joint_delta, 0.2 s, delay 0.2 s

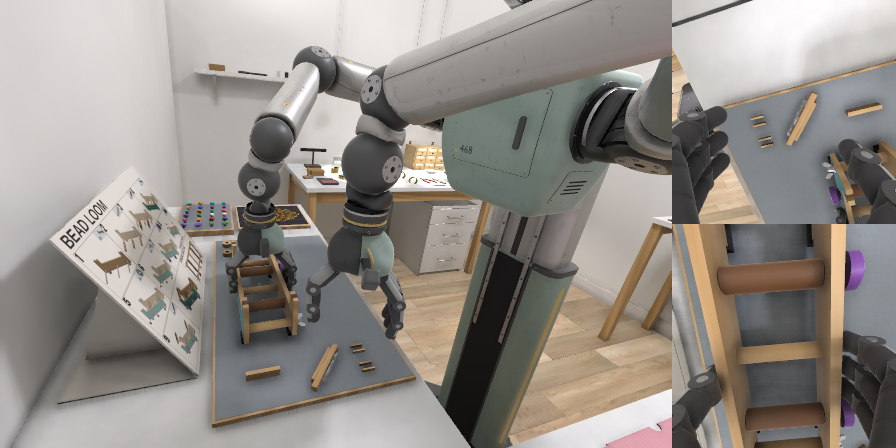R joints 103 14 -126 82 -64 17 -17, 574 -129 70, -4 -8 -100, -100 9 3, 94, tips 0 -58 145, 23 53 146, 0 53 146, -23 53 146. L joints 112 27 -118 108 -68 13 -37, 499 127 150, 0 0 -100, 89 -45 0, 97, tips 0 58 145, 23 -57 147, 0 -57 147, -23 -57 146. Torso joints 757. Camera 720 466 456, -43 -82 -37, -90 43 9

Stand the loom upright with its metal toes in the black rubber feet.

R500501500502500499501525t500487499i500514500m500514500r500514500 L500500500500500500500499t500500500i500500499m500500500r500500500
